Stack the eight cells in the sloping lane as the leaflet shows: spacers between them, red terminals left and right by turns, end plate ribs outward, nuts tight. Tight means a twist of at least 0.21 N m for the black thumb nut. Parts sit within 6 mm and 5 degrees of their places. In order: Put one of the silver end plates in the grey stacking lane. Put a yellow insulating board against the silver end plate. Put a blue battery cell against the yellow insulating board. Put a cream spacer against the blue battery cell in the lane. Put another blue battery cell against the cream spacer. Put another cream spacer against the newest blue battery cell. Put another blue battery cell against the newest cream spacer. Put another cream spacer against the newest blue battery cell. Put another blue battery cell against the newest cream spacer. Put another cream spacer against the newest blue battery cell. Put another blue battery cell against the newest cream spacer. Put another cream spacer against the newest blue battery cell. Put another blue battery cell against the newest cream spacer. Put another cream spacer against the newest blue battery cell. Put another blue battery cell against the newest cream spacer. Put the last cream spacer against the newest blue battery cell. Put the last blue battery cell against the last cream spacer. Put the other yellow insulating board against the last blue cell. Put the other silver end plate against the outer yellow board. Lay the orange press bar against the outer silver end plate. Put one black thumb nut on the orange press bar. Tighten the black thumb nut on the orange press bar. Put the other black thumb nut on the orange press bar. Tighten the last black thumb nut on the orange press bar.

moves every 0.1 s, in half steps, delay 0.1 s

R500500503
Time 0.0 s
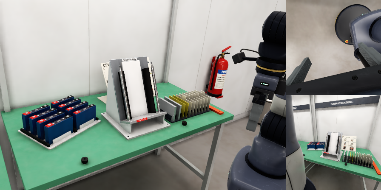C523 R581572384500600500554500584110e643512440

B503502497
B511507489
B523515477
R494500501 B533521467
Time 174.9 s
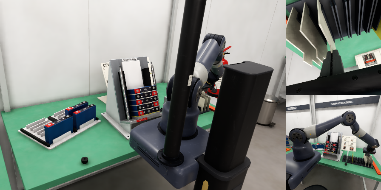C523 R606649614469584544418500442002e590550528

hold
R499488496
R499478496
R499462498
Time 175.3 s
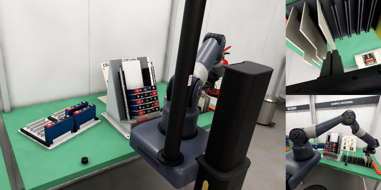C523 R606648613469584544418500442002e590550528

R499448498
R499442498
R499440498
R499438498502498501500
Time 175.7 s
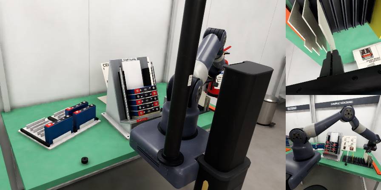C523 R606637613468584544418500442002e589544526

R497440495504496499500
R493444490511490499500
R488448484515482498500
R484454475519476497500
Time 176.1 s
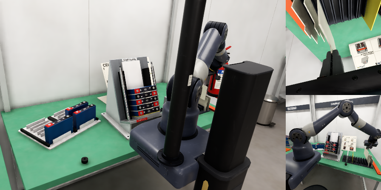C523 R605625612466582547422504438002e587536522

R479462465521474498500
R475462456523474498500
R472460451523474498500
R467460445524472496500
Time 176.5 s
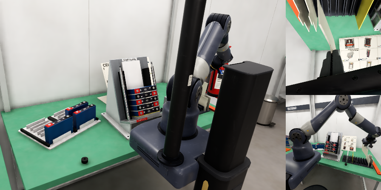C523 R600617604459574553435516426002e586527515

R465462440524472496500
R461464439524472496500
R457462436524472496500
R454464433524472496500
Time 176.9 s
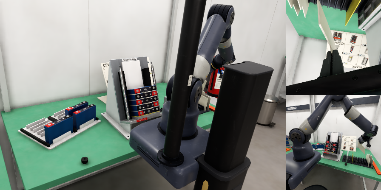C523 R593609592450566556452533419002e585518507

R452466433523474498500
R450468432523474498500
R450470432524472496500
R448472432524472496500
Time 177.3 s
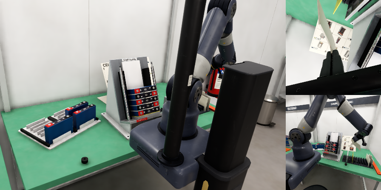C523 R582602577440557557469548418002e581509498

R446472431524474496500
R442476432524474496500
R439480435524472496500
R435484436523472498500
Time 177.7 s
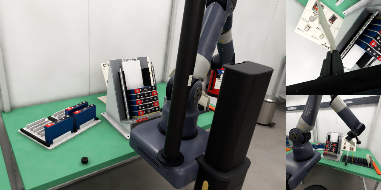C523 R571596562431549554486564424002e577503490

R431486435525472499500
R427492440526474497500
R423502448524474496500
R418510450522474496500
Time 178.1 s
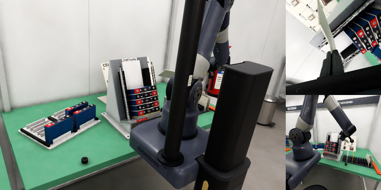C523 R556594549422541548501577437002e573500485

R414516451522474496500
R413520455522476496500
R416524458520476495500
R420528459518478495500
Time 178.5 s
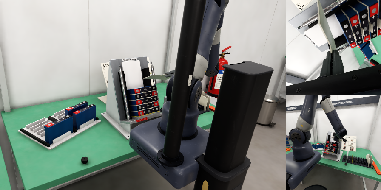C523 R537598539415536539514586452002e569499486

R426530461516480494500
R445526468512484495500
R467518478507490496500
R486508490502496499500
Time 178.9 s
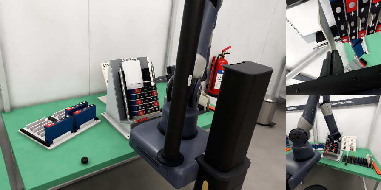C523 R523604532412536531524590464002e565501492

R497502497500498500500
hold
hold
hold
